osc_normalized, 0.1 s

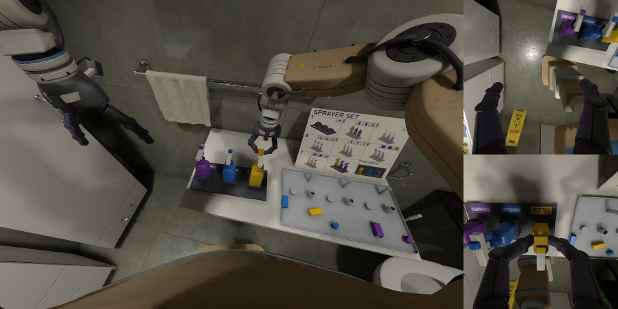R 467 -130 213, 0 1 -100, -23 -97 -1, 17, tips 0 -17 145, 0 17 146. L 343 258 425, 0 0 -100, 0 -100 0, 126, tips 0 75 146, 0 -74 147. Base. Camera 92 -1 687, 61 -2 -79, -3 -100 0

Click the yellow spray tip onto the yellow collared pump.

[-0.002, -0.001, 0.004, 0.000, 0.000, 0.000, 0.97, 0.000, 0.000, 0.000, 0.000, 0.000, 0.000, 0.000, 0.000, 0.000, 0.000, 0.000, 0.000, -1.00, 0.000, 0.000, 0.000, 0.000, 0.000, 0.000, 0.000, 0.000, 0.000]
